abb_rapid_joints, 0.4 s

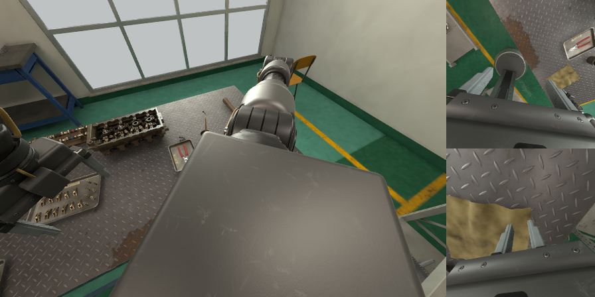R joints -2 86 -90 102 1 -16 11, 62 -579 58, 0 0 -100, -98 19 0, 30. L joints 130 -9 -98 101 -66 36 -155, 379 -76 533, 0 0 -100, 0 -100 0, 110. Torso joints 848. Camera 74 -71 831, 20 -58 -79, -95 -32 0
T_ROB_R: MoveAbsJ [-1.5,86.3,-89.9,102.4,1.4,-16.0,10.5], vmax, fine, tool0;
T_ROB_R: g_MoveTo 30.2;
T_ROB_L: MoveAbsJ [130.1,-9.2,-98.3,100.9,-66.1,35.8,-155.1], vmax, fine, tool0;
T_ROB_L: g_MoveTo 110.0;
Set_torso [847.9];

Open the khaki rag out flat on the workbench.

T_ROB_R: MoveAbsJ [-2.4,80.5,-90.0,94.3,2.2,-14.0,10.7], vmax, fine, tool0;
T_ROB_R: g_MoveTo 23.0;
T_ROB_L: MoveAbsJ [130.1,-9.2,-98.3,101.0,-66.1,35.8,-155.1], vmax, fine, tool0;
